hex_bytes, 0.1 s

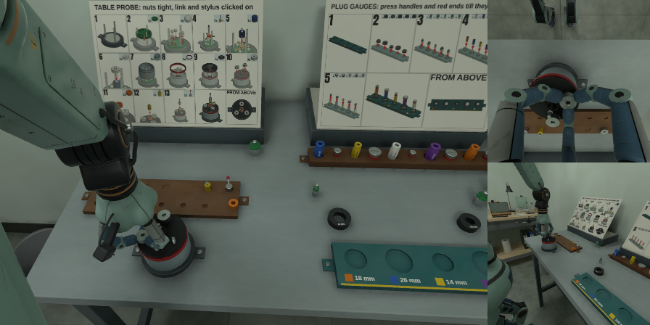R -195 505 298, 0 100 0, -84 0 55, 19, tips 0 -18 131, 14 8 132, -16 8 132. Base. Camera 1467, -2 72 69, 100 2 0

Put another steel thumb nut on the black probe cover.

800806824800800800F8B800800800800800800800800800800800800
